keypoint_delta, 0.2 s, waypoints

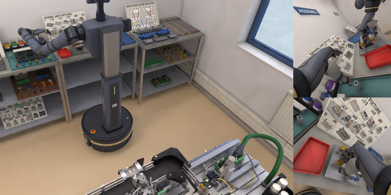R -607 1158 2046, 1 100 0, -41 0 91, 16, tips 9 25 125, 20 68 126, 7 45 69, -10 42 62, -21 41 55. L -853 1104 2038, 33 86 38, -56 50 -66, 96, tips 15 12 123, 21 -106 124, 4 -106 125, -13 -107 122, -28 -104 102. Base. Camera 1247, 5 65 76, 100 -8 0

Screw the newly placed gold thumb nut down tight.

R499499500494500516508500486t495514499i506486498m500500499r500500500l500500500 L501501500 B500500501
